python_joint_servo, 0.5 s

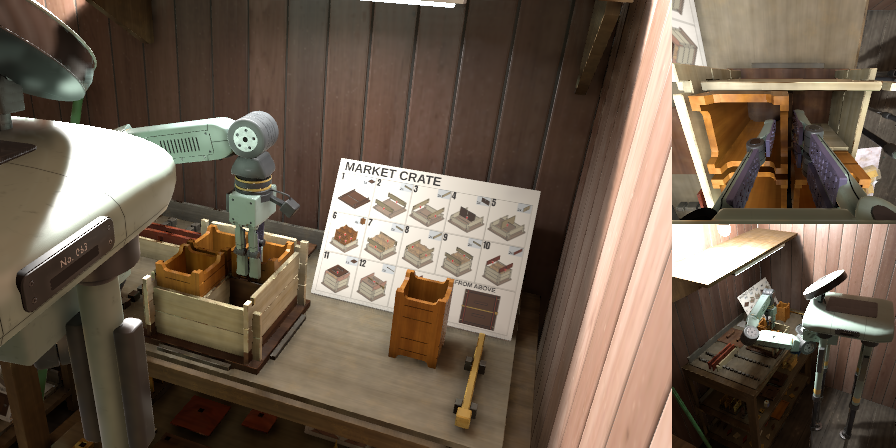R joints -37 106 62 123 60 103 5, 523 -166 149, 0 0 -100, -99 16 0, 22. Torso joints 602. Base. Camera -379 -470 663, 90 15 -41, 19 -98 6
arm.servo_j([-0.646, 1.850, 1.075, 2.154, 1.049, 1.804, 0.086])
arm.gripper.move(0.022)
torso.move(0.602)
base.move(0.000, 0.000, 0.000)

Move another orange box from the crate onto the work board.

arm.servo_j([-0.647, 1.844, 1.084, 2.162, 1.057, 1.797, 0.084])
arm.gripper.move(0.000)
